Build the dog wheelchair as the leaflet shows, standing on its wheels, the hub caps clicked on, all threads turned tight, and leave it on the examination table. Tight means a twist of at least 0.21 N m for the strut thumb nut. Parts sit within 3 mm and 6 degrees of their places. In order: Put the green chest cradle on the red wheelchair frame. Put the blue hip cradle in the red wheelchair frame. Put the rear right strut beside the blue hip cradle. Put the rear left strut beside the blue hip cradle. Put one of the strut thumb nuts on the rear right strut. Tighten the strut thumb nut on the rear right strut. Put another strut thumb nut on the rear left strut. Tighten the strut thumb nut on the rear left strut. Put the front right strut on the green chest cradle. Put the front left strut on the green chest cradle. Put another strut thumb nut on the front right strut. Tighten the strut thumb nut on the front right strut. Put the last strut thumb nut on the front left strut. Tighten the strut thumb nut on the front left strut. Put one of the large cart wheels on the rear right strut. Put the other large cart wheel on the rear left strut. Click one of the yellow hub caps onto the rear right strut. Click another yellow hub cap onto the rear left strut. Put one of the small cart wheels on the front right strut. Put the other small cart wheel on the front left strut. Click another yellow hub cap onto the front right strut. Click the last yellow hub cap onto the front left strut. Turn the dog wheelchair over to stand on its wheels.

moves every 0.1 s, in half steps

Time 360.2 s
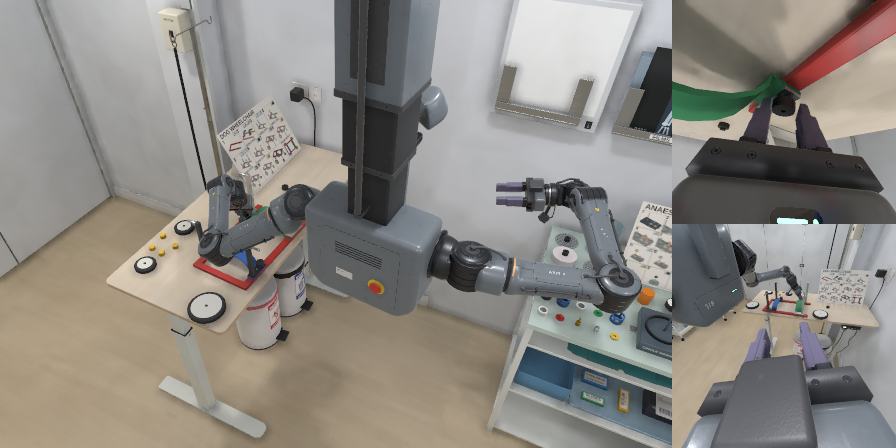C541 R614731548404514522520483597044e659726448 L400826642495587549401500490037e400773534

L494500499500430500500
L494500499500444500500
L498500502500488500496
L500500502500532500496
L502500502500554500500
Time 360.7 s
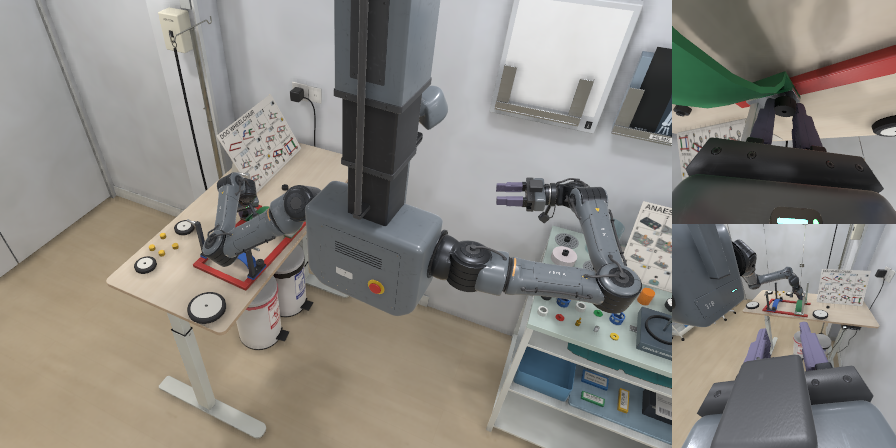C541 R614731548404515522520483597044e659726448 L399826642482587546407500464027e401775536

L502500502500562500500
L502500500500572500500
L504500501500580500500
L504500501500588500500
L504500499500594500500
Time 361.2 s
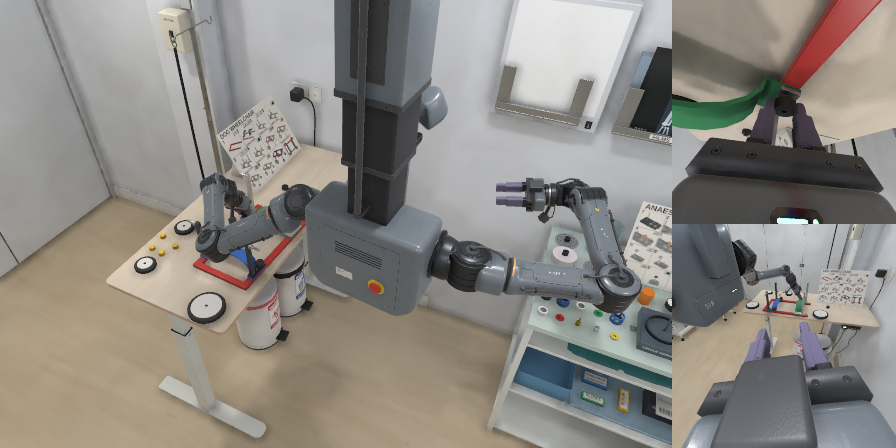C541 R614731548404514522520483597044e659726448 L401826642517587547406500533027e397768537

L504500499500594500500
L505500497500594500500
L505502497500590500500
L505502495500584502500e505408612
L505502495500572502500
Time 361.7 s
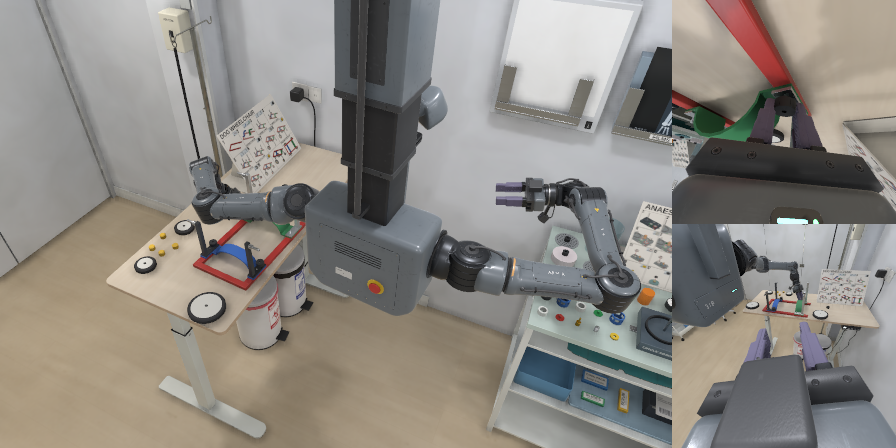C541 R614731548404514522520483597044e659726448 L402826641547586518463500593027e394747562

L503502496500564502510
L500500498502558502500
L500500498502550502500
L498500498500532502500
L498500498
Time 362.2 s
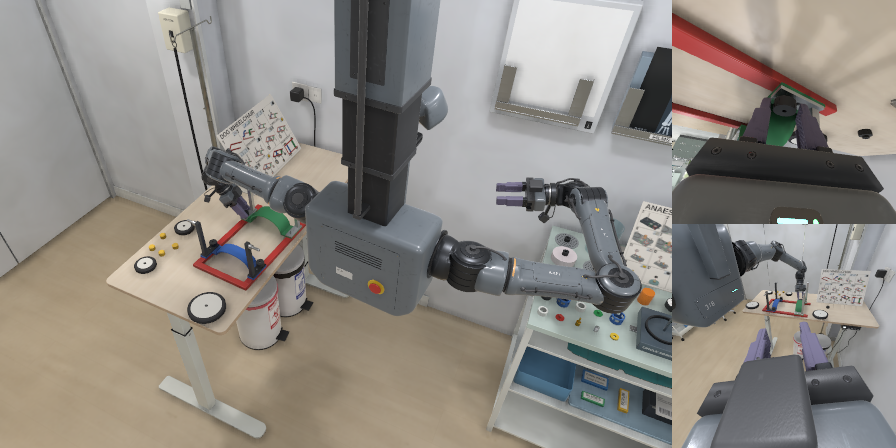C541 R614731548404514522520483597044e659726448 L402826640550586494512500599037e403729584

hold
hold
hold
hold
hold
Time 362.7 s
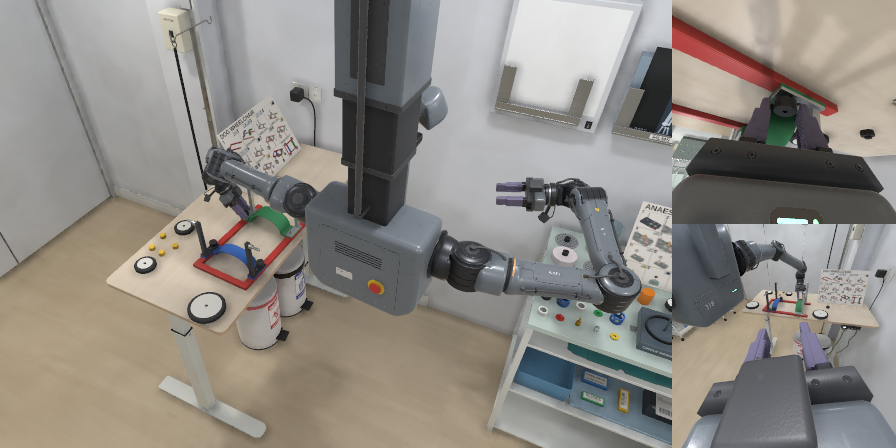C541 R614731548404514522520483597044e659726448 L402826640550587494512500599037e403729584

L499500504500476500500
L499500506500454500500
L502502500498448500500
L502502498498448500500
L500502500500446500500e474564410
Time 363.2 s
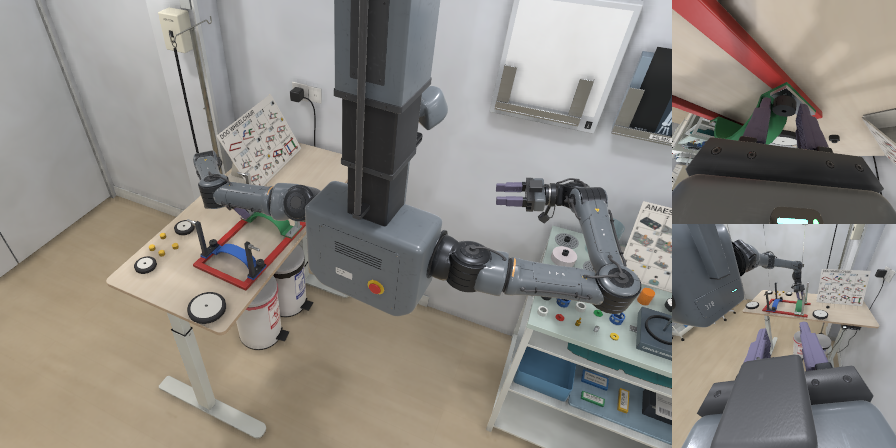C541 R614731548404515522520483597044e659726448 L402826641548587513475500597037e396746567

L496502501500430500500e477552394
L493498505500412500500
L493498505502398500500
L495498505502392500500e521576406
L495498505500394500500
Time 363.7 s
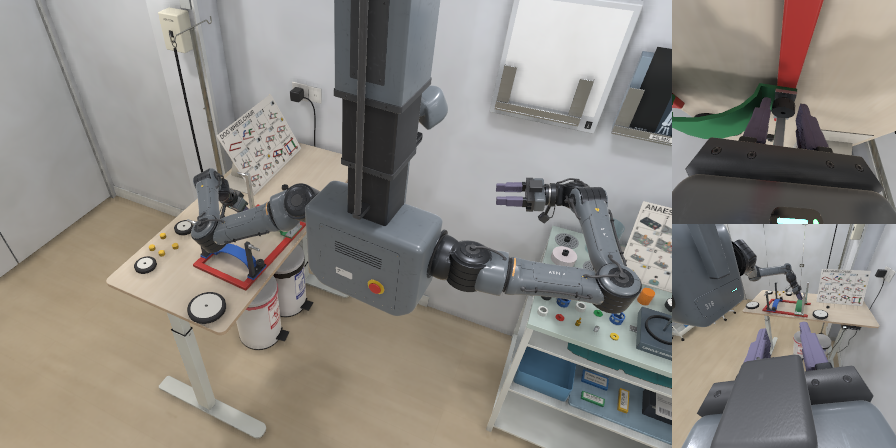C541 R614731548404515522520483597044e659726448 L401826641522587544410500544037e395765538

L495498505500400500487
L496500501500410500500
L496502499502420500500
L496502499502430500500
L496500499500442500500
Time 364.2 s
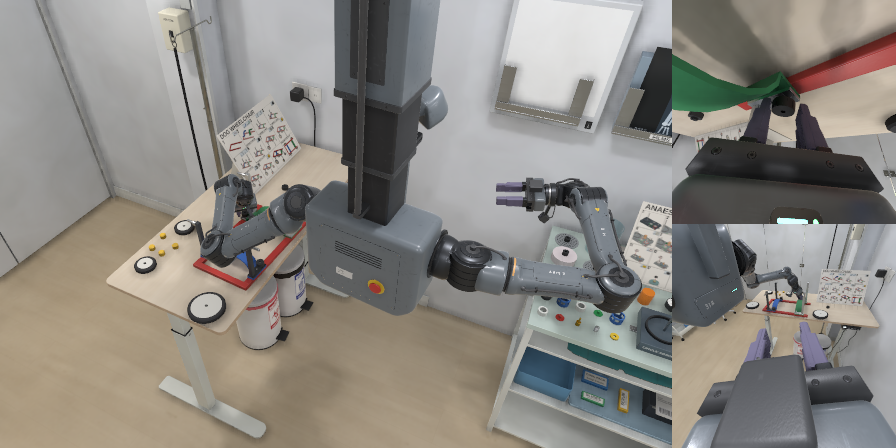C541 R614731548404515522520483597044e659726448 L400826642482586547407500464031e401775536

L496498501498482500500
L500500502500528500500
L500500502500552500500e485480476
L502500502500562502493
L502500500500572502504
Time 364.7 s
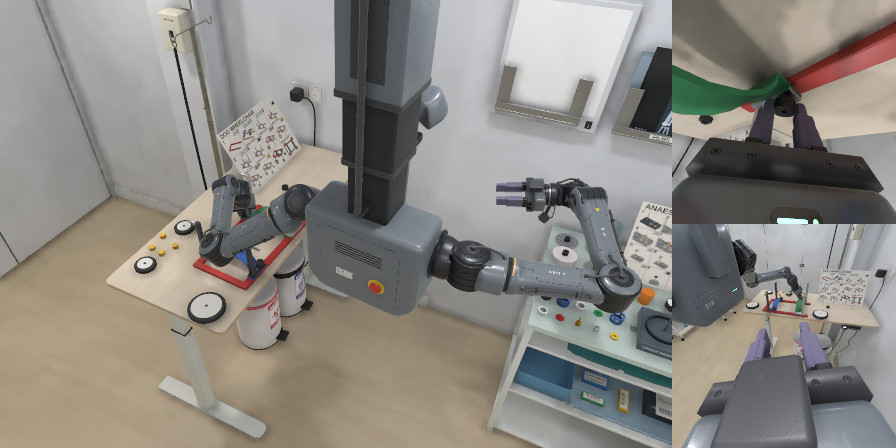C541 R614731548404514522520483597044e659726448 L400826642493587549401500484029e399772534

L502500500500580502500
L504500501500588502500
L504500499500594502500
L504500499500594500500
L505500497500594500500
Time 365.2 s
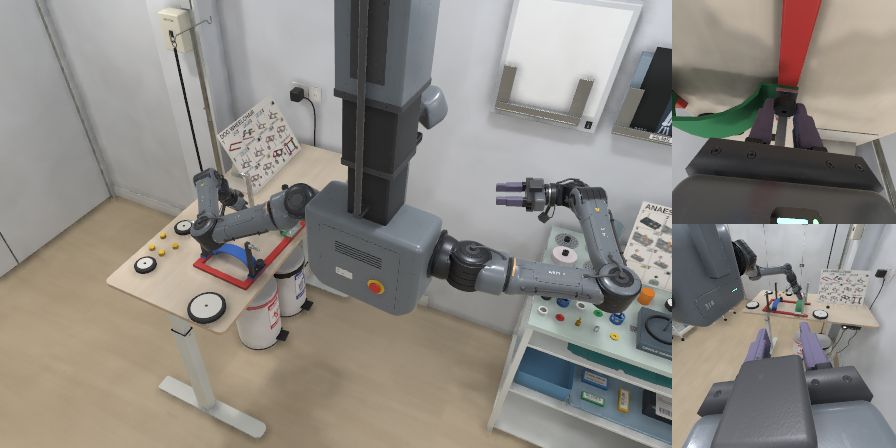C541 R614731548404514522520483597044e659726448 L401826642532586539422501563029e394760544

L505500497500590502500
L505502495500584502500
L503502494500574500500
L503500496500566500510
L500500498502558502508
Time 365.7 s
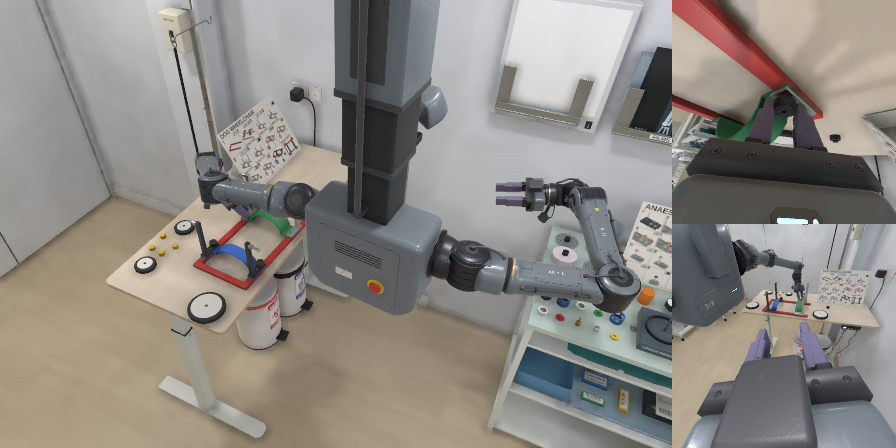C541 R614731548404514522520483597044e659726448 L402826641551586507486500599029e398738573

L498500498502552502500
L498500498500534502500
hold
L499502496500502502500
L500500498
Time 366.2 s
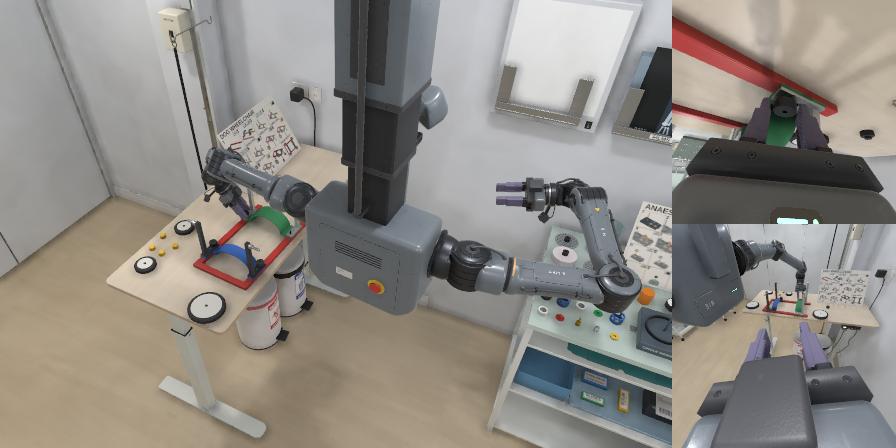C541 R614731548404514522520483597044e659726448 L402826640550587494512500599037e404728584

hold
hold
hold
L498500502500476500500
L499502506500454500500
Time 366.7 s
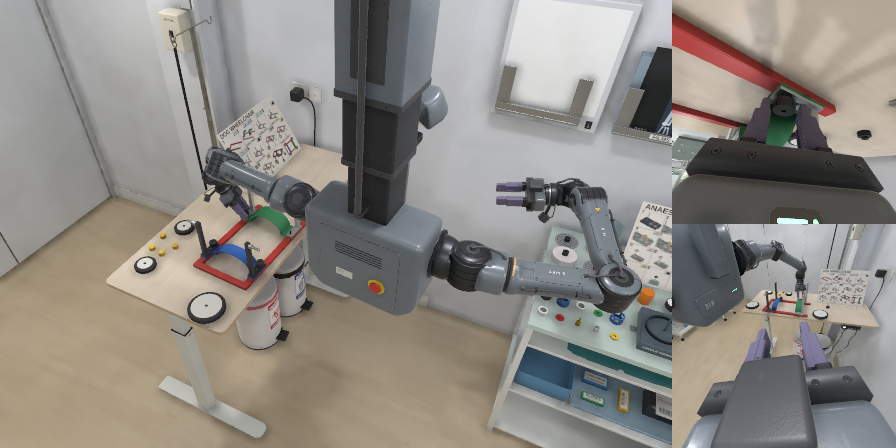C541 R615731548404515522520483597044e659726448 L402826641549587498505500600037e402730581

L504504501500448498500
L504502499498448498500
L498502498498446500500e474560412
L495500505500430502500e477554394
L493498505500412502500
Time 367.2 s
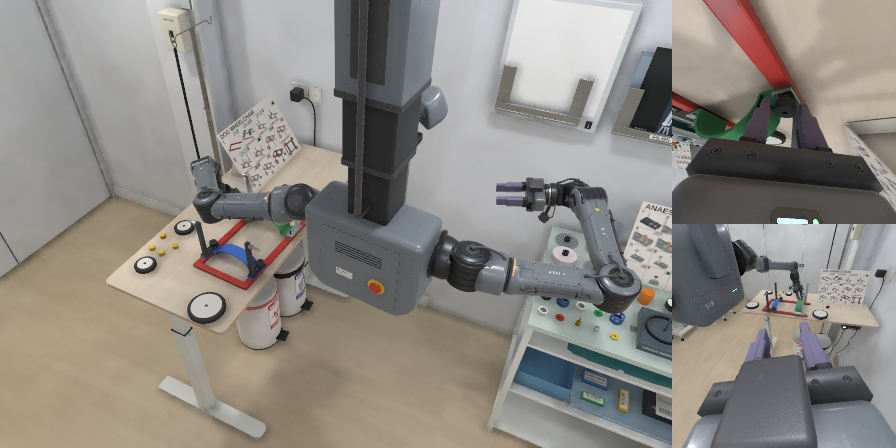C541 R614731548404514522520483597044e659726448 L402827641543587524451500587037e393752556

L495498503502398500500
L495498505502392500500
L495498505502394498500
L493498505500400498500
L494500503500410500500
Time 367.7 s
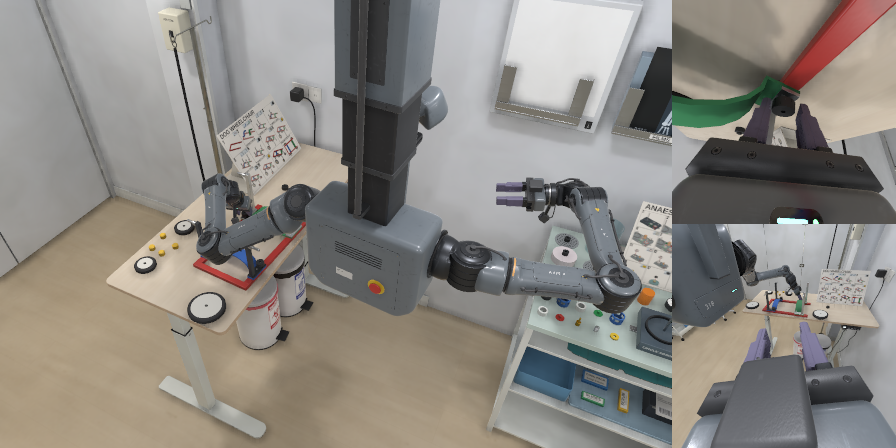C541 R614731548404515522520483597044e659726448 L400826642504587550400500507037e399772534

L496500501500420500463
L496500499500430500500
L496500497500440502500
L498500500500464502500
L500500500500488500500
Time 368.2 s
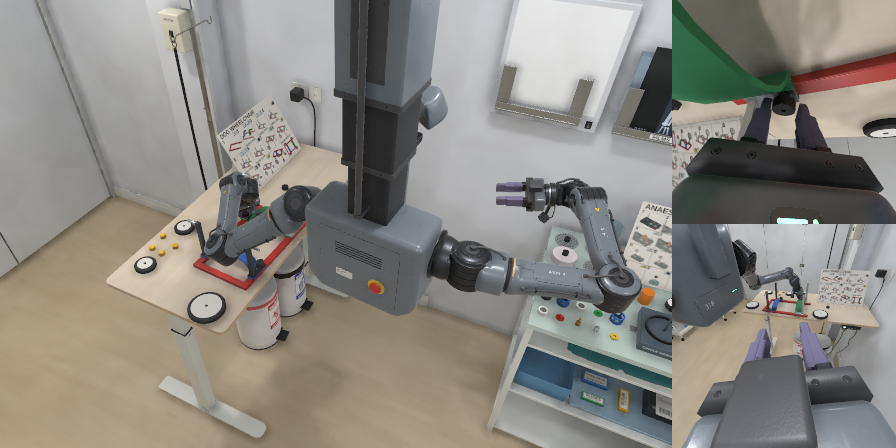C541 R614731548404514522520483597044e659726448 L399826642475586544413500450029e403777539

hold
hold
hold
hold
L498500500500522500500
L500500500500542500500
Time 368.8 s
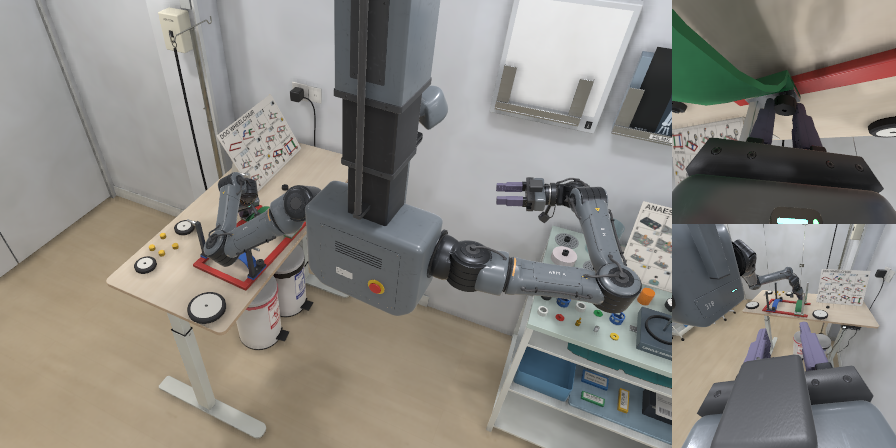C541 R614731548404515522520483597044e659726448 L399826642479586546409500459027e402776538

L500500498500550500500
L500500498500548500500
L500500498500532500500
hold
hold
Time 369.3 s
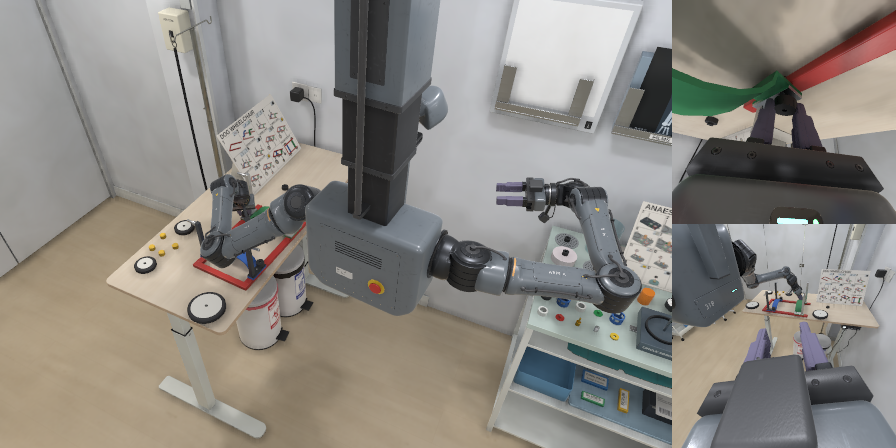C541 R614731548404515522520483597044e659726448 L400826642492586550401500484027e401774534

L498500498500504500510
hold
hold
hold
hold
hold
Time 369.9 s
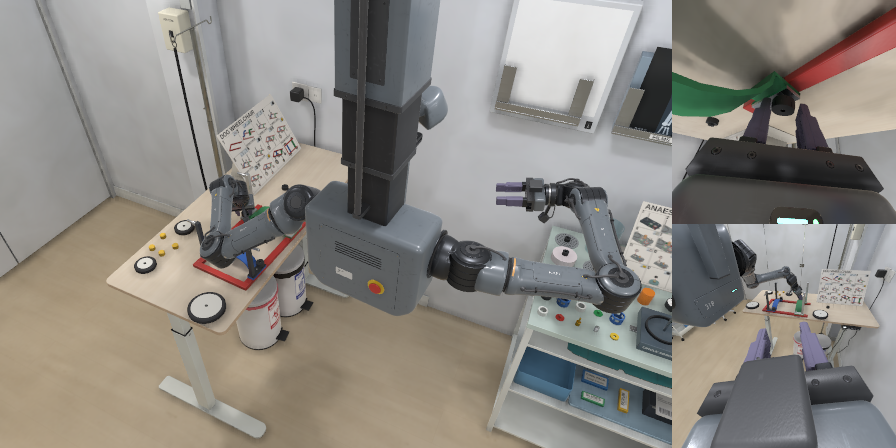C541 R614731548404514522520483597044e659726448 L400826642493586550401500486037e400774534

hold
hold
L501472490e490486497
L507442481502500498500
L521426481514504488500
L541422483526506475506e504500446
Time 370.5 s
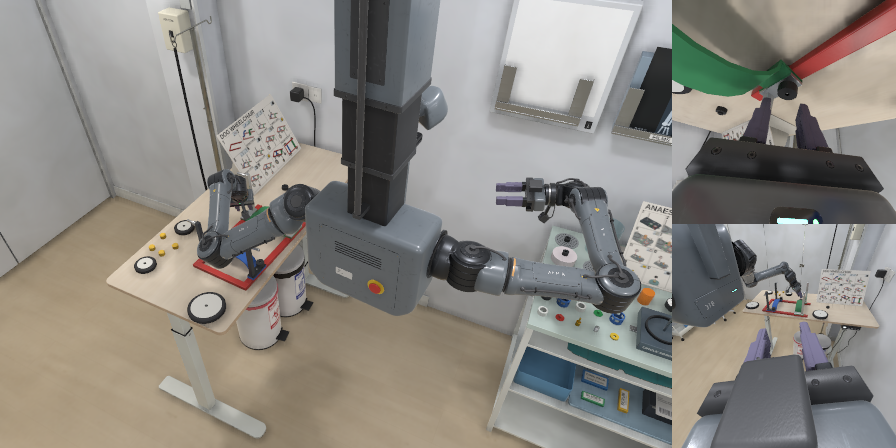C541 R614731548404514522520483597044e659726448 L402815639497584554401505487037e400773530

L557436484525504479500e508502443
L560456488519502491509e516516460
L548494505504502501500
L528526518487502508500
L510522518487502508500
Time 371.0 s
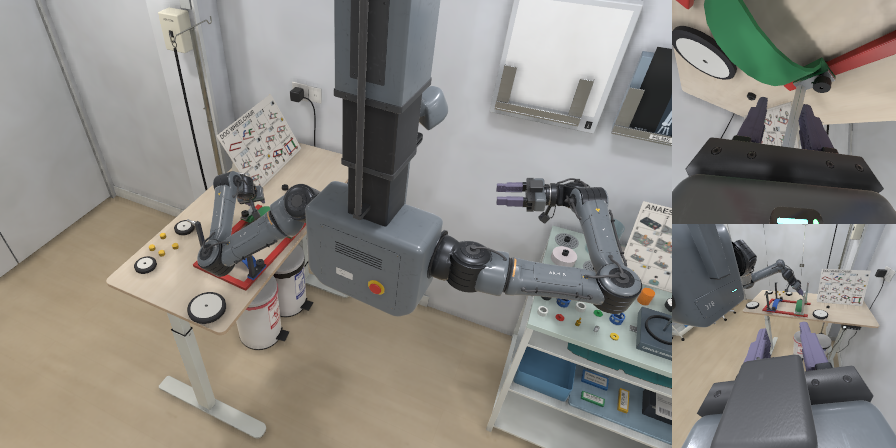C541 R615731548404515522520483597044e659726448 L415809638504579561401512490046e400773526

hold
hold
hold
B500500499
B500504489
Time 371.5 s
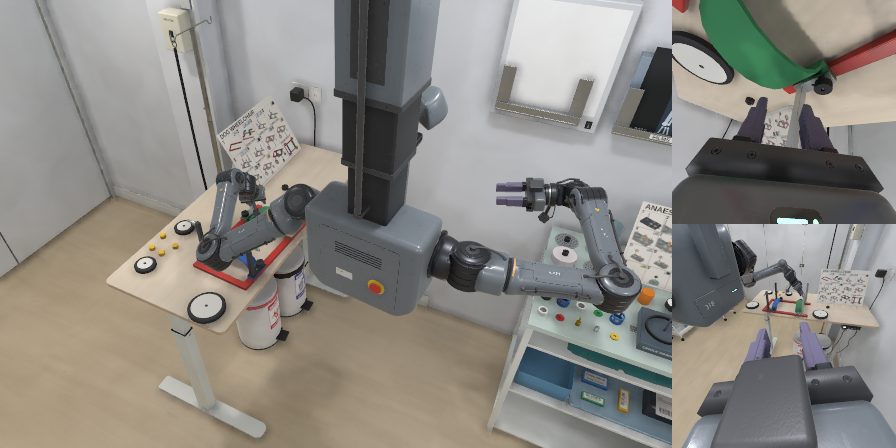C541 R614731548404514522520483597044e659726448 L415810639503581559401510491046e399772528

B501510472
B502516457
B503518452
B502516458
B501509474
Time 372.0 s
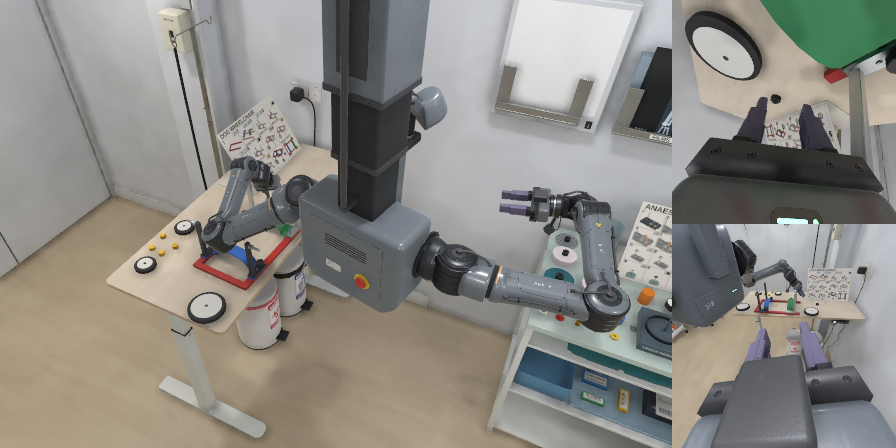C541 R616731539408514536534483593044e645726433 L431809658511581558401510505046e400772550

hold
L503502496
hold
hold
hold
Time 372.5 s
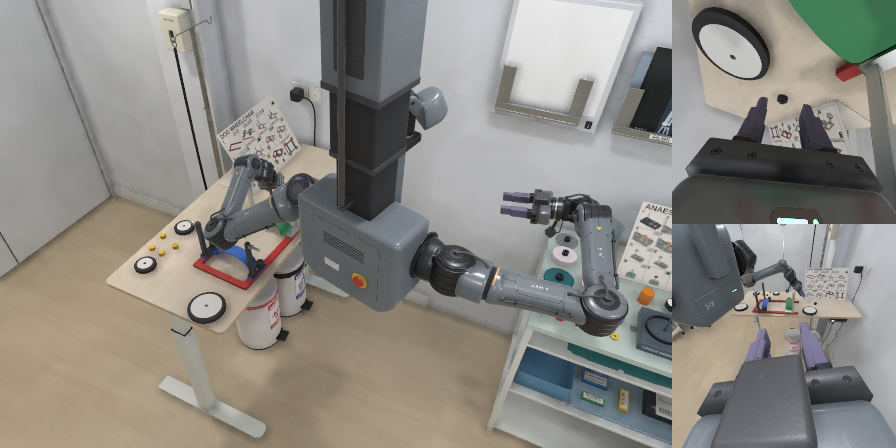C541 R616731537408514537535483592044e644726432 L433810659512581558401510506046e400772552

hold
L502506531495504503500
L505512565491508507500
L507512594489510509500
L508518602486510510503
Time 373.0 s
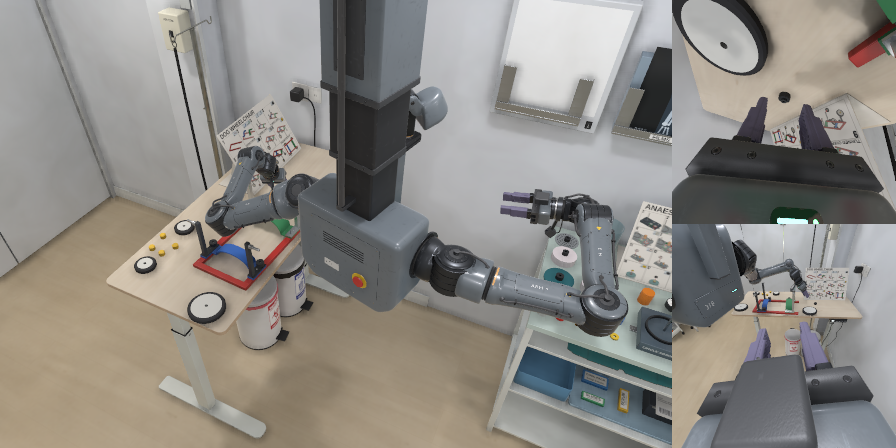C541 R616731537408514537535483592044e644726432 L435812671512584552401507511046e400766568

L510530602488510510500
L509540594491510509500
L504544571491508507500e527442585
L501542549493506505500e524454562
L500542528e519480537
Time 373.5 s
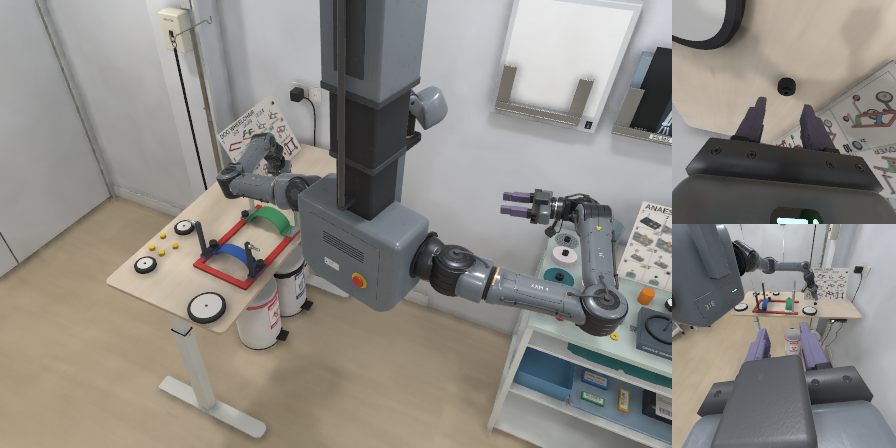C541 R616731537408514537535483592044e644726432 L437822694509590543402500519049e407751594

L502540514
L503526505
hold
hold
hold
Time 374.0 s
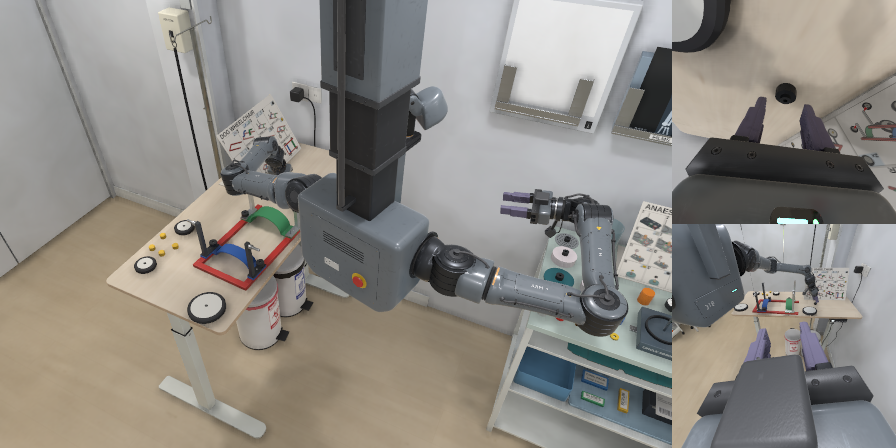C541 R616731537408514537535483592044e644726432 L437828696509590543402500519049e409751596

L500500500
hold
L500504502500500502500
L500512502
L501518504500502500500
L501524504
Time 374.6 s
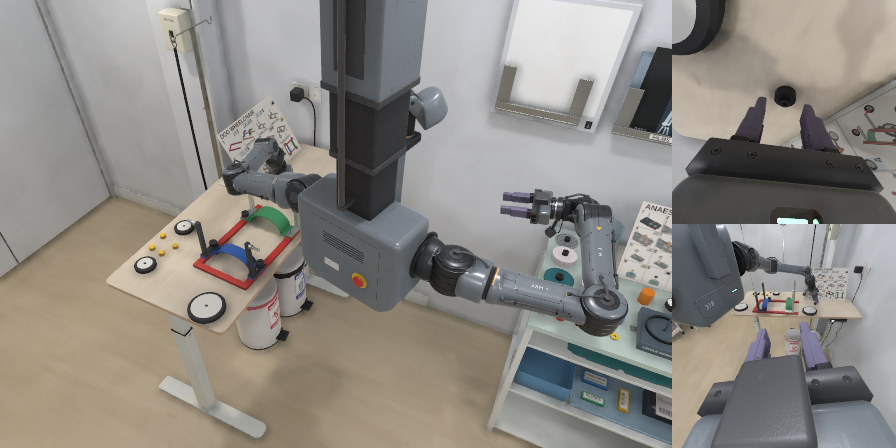C541 R616731537408514537535483592044e644726432 L437830696508590543402500520049e410752597

L501522504500500500460
L502518502500500500460
L500512502500500500460
L500504502500500500460
L500500500500500500471
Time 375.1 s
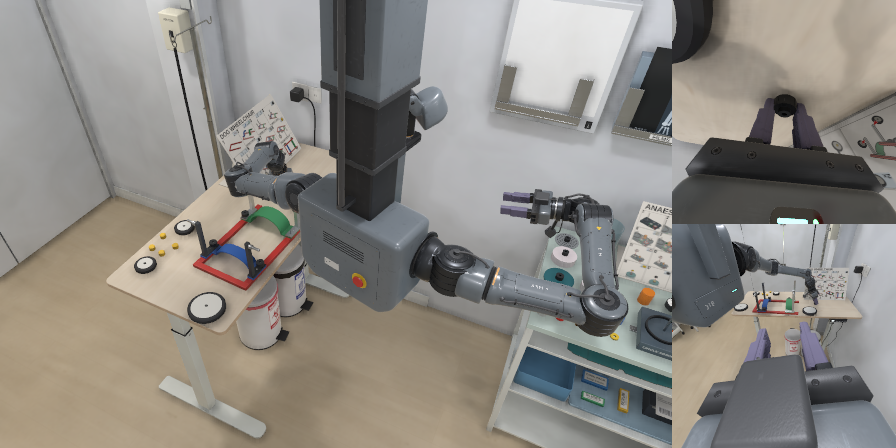C541 R616731537408514537535483592044e644726432 L437834697509590543402500520028e412754598

hold
hold
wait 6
L502466502500502498500
L508430503501508496500
L529408508502524486500
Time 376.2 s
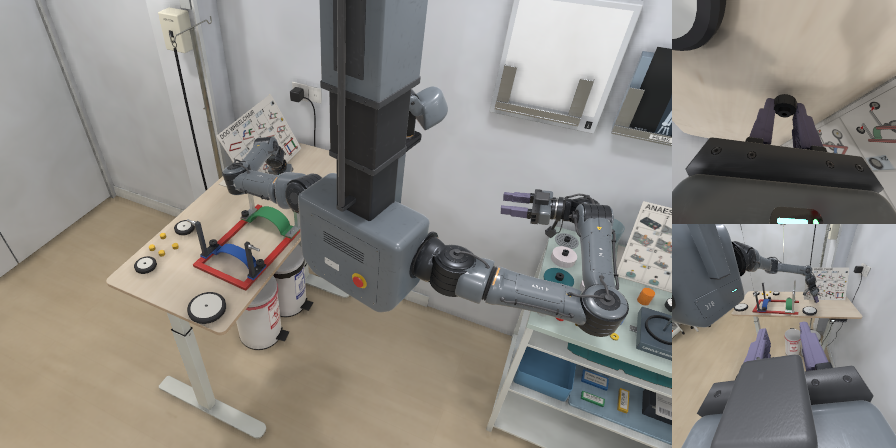C541 R616731537408514537535483592044e644726432 L438827697511590543403501523028e410750598

L553402508504540474500
L571404496506548469500
R496502501498500502500 L581408481507550467500
R476512511486498510500 L590418462507550467500
R453524522475496519500 L596424451506550469500
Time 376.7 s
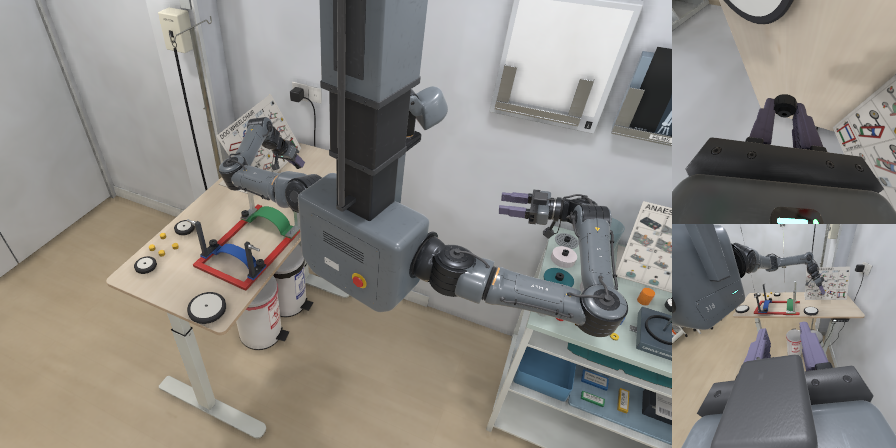C541 R614732538408513536535489593044e644727433 L457801693551579534424523561028e408746598

R427530530468498530500 L597436439506548469500
R410532538462500539500 L599444429506546469500e497512492
R399534540461502545500 L598454419506546471500e493504489
R397532544465504548500 L597460415506544473500e495508491
R399532544467508550500 L593466412506542473500e499518492
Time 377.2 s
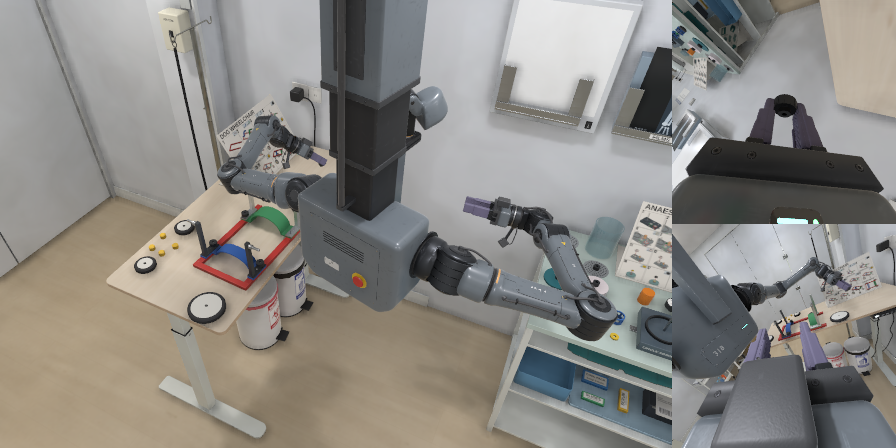C541 R589741549407490535530532590044e645742440 L484786673580560509465534587028e408749596

R403534545466510552500 L592470408504542472500
R409538546466510552500 L590474404504540472500
R414540549467512550500e478584539 L586478405506538475500
R421544547467514550500 L583484401506538475500
R425548548467514550500 L581488398504540474500
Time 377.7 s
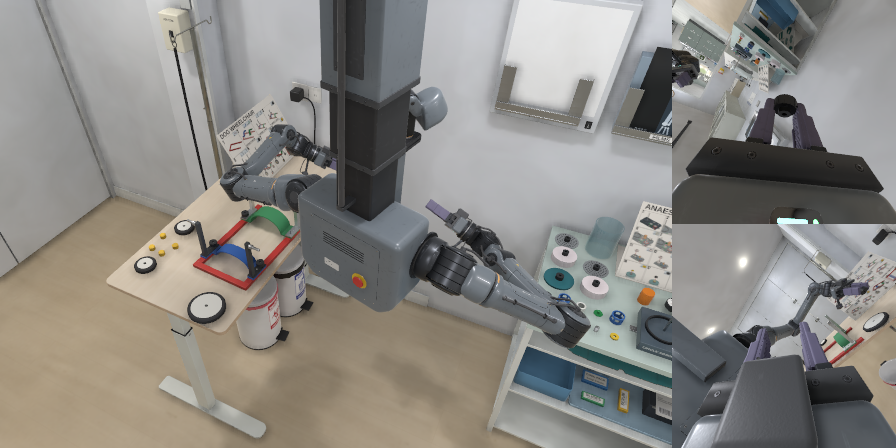C541 R565752562424461551513568572044e640765450 L507780647589540479507533594028e409756594

R429554549467514550500 L577490396504538474500
R434560551465514548500 L573494395506538475500e515518506
R440566552465514548500 L570498391506538475500
R446568551467516548500 L568500392506538475500
R450574552467516548500e398582520 L559502399505534477500
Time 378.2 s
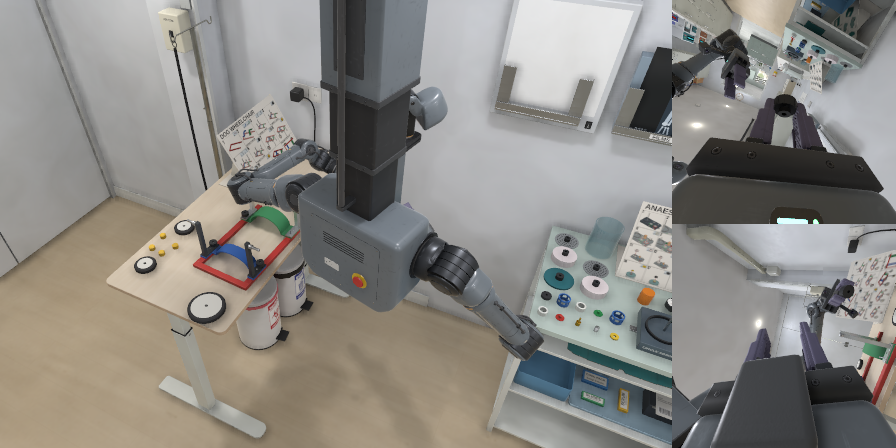C541 R548768577454450574483586548044e619793459 L527779617583521449547523585028e414761597

R454580552465514548500 L549502410505532480500
R459580551467514546500 L538504429502526484500
R467574548470514540500 L525504449502518488500
R476542545480510526500 L512504471
R484510542490504511500 L505502491500502498500
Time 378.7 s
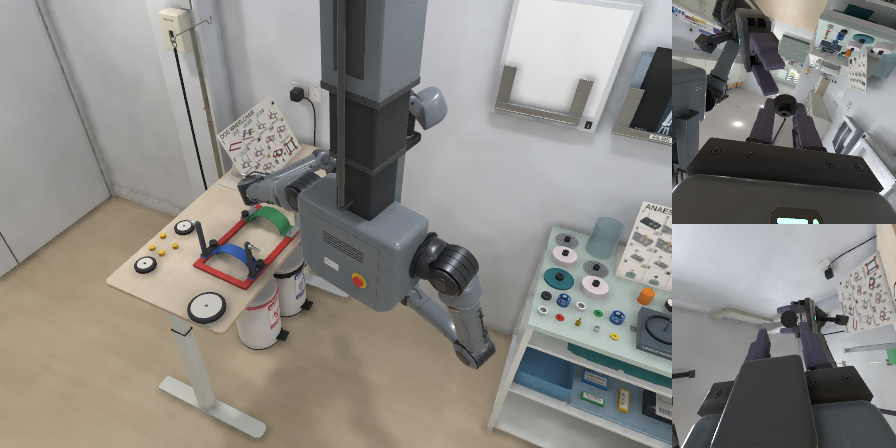C541 R538786590482459589453583529044e592807464 L535780600573512433566513574028e421766600

R494498527
L502498502
R500500500500500500500
hold
hold
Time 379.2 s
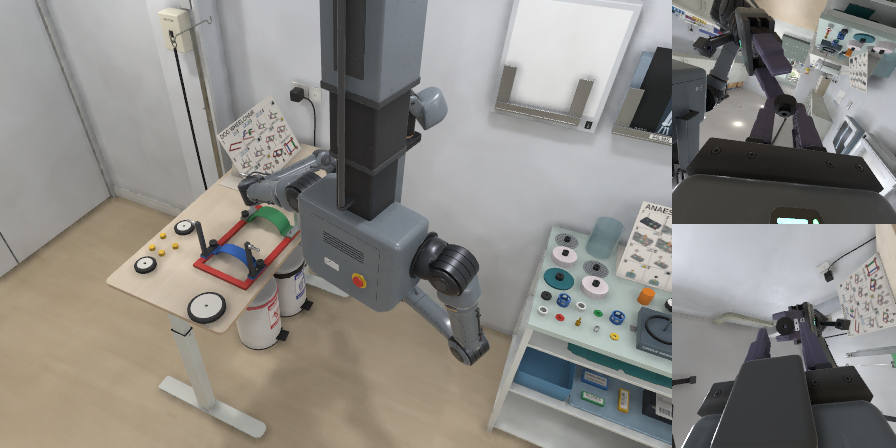C541 R537785594483460590452583528044e590808467 L535780600573512433566513574028e421766600

R497498508
R494494517498500500500
R492488525
R494486529500500500460e496498530
R494490525500500500460e498498528
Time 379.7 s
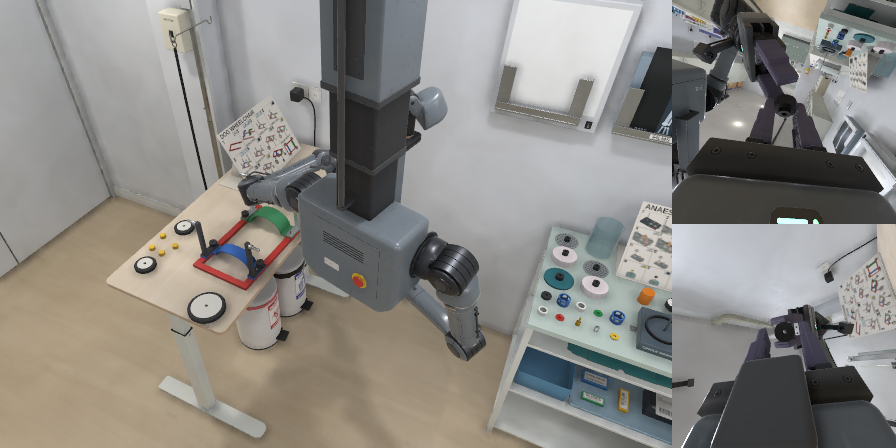C541 R536783599483460590452583528044e588808471 L535780600573512433566513574028e421766600

R495492520500500500460
R497496510500500500460
R498498502500500500471
hold
R500500502
R500500502
hold
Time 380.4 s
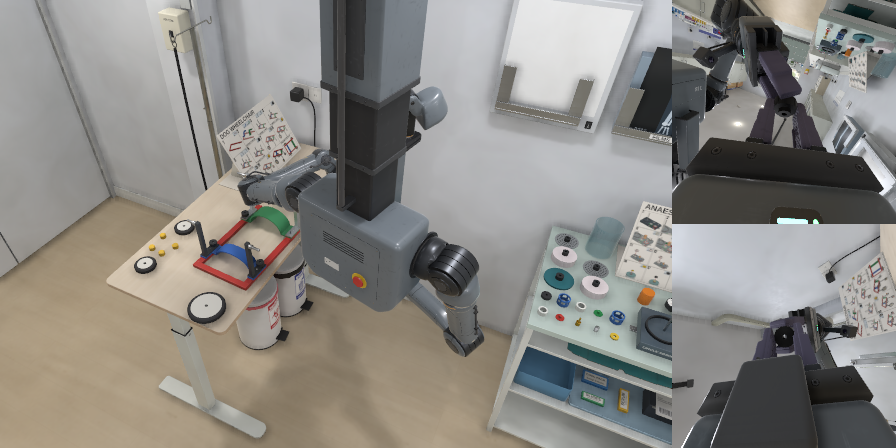C541 R536782601483460590452583528027e588808474 L535780601573512433565513574028e421766600

hold
L501500496500502500516
hold
hold
hold
hold
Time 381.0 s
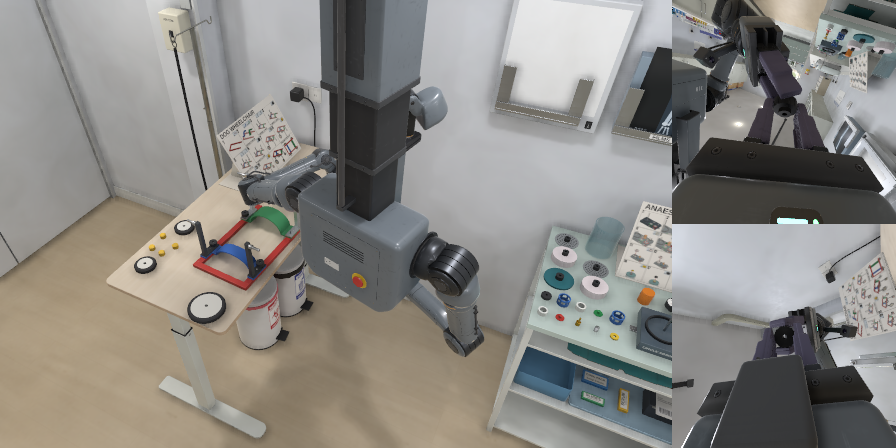C541 R536782601483460590452583528027e587808474 L535780600573513433566513574038e421766601

hold
hold
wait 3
L477496523
L459490547502498498500
L487478567519494493500
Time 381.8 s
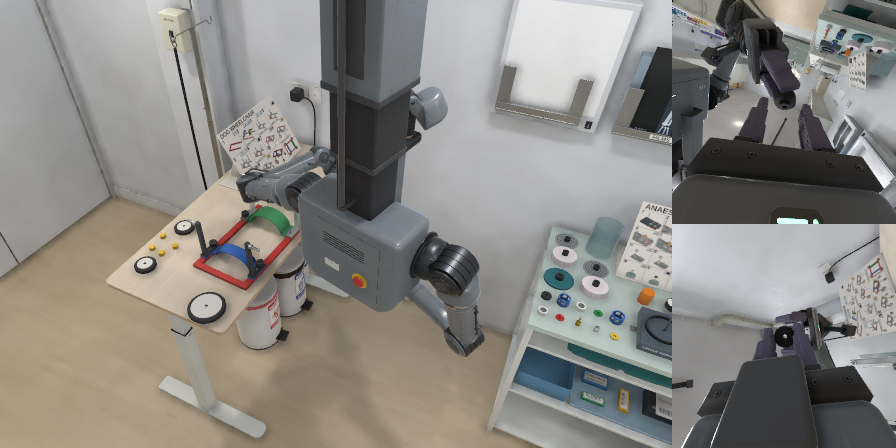C541 R536782601483460590452583528027e588808474 L531779605573513433566512574044e419762601

L532466573536488487500
L574452565545482484500
R500500498500502498500 L596444552545478482500
R495496489507510495500 L597432540541476480500
R491490481515518492500 L588426535535474479500
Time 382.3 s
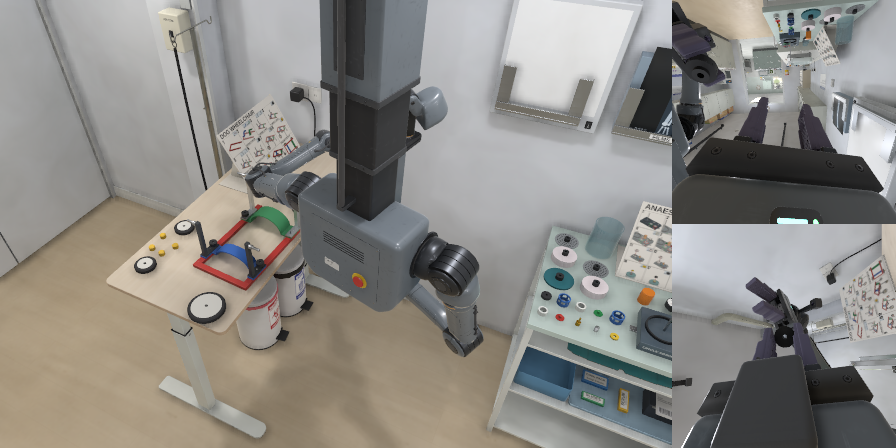C541 R535782601485458590455583531027e586808474 L550765621586522453551472581044e429762608

R487490476518522490500 L565430529527476480500
R488488472520524489500 L541440524519480482500
R487486464522532485500 L520464515510488489500
R486484458523542483500 L507488505
R487484452521550481500
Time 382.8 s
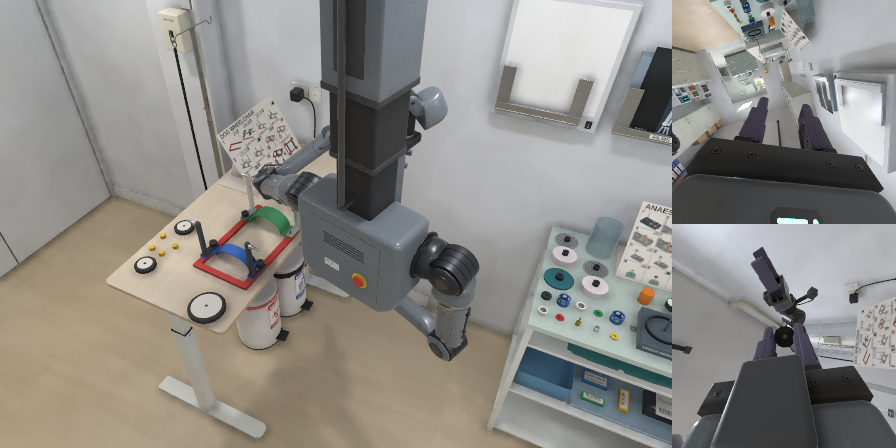C541 R532778592503442582479579557027e573811472 L560752626594516469535455582044e433765610

R489486446517554478500e438504495
R492488444512554475500
R494490445508556475500
R496492445501556476500
R496492445497556475500
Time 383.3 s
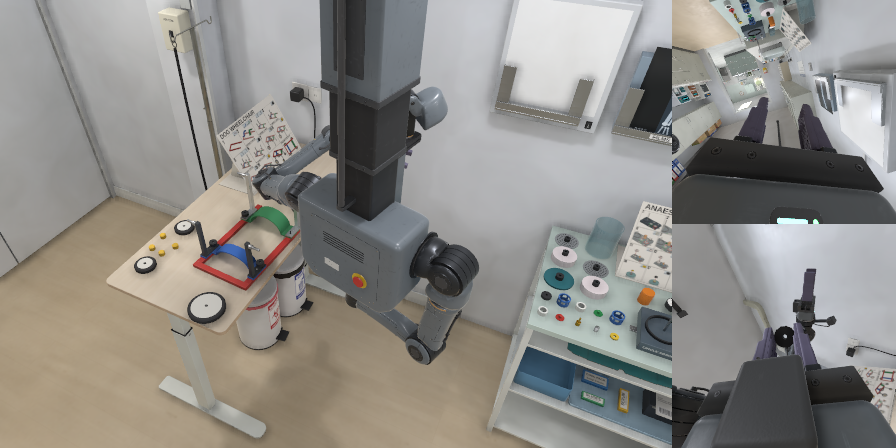C541 R529775576528432568530573561027e557811469 L560752626594516469535455582044e433765609

R502492444494556473500
R504494444490554472500e463494475
R504496446488552472500e463492460
R506496444486552472500e465492451
R508496445482550469500e483496451
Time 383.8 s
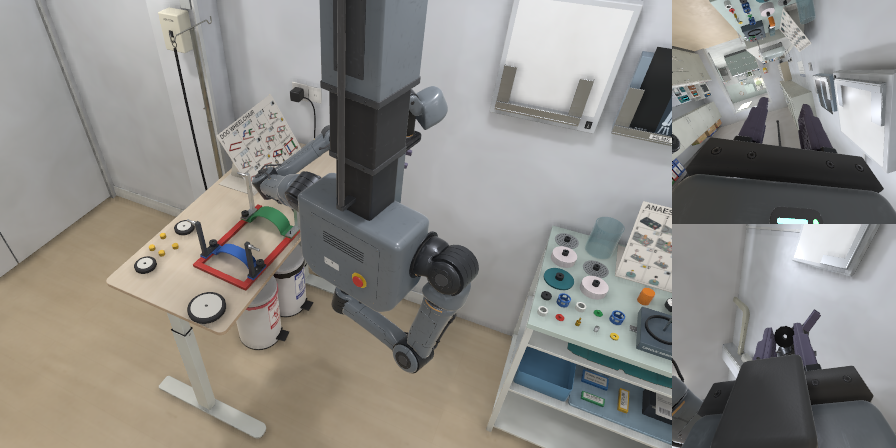C541 R530773561541429557572564527027e548809460 L560753626594516469535455582044e433765609

R510496443480548467500e500496456 L500500500
R512498443481546465500e512498457
R514498445479546465500e514496456
R515500448477546464500e520496456
R517500448477546464500e524494455
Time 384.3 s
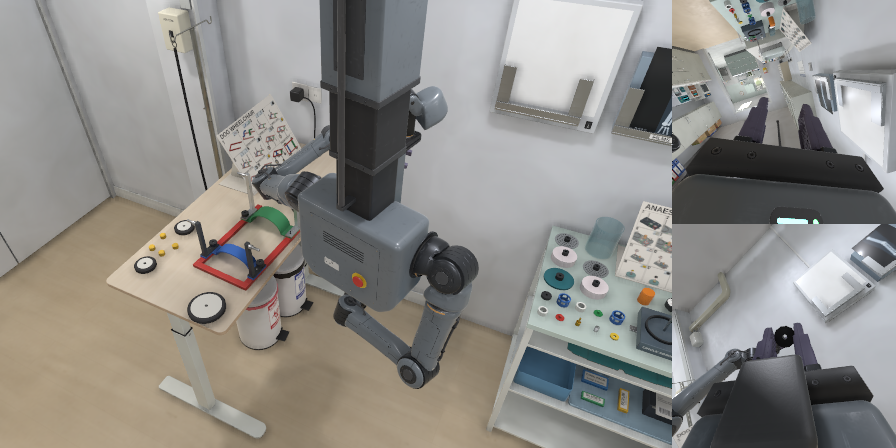C541 R533773545542427554591536478027e551808447 L560753626594516469535455582044e433765609

R521500448477544464500e535494454
R523500449477540462500e551494457
R525502451476538458500e559490452
R527504451474536456500e571486453
R529504450474534456500
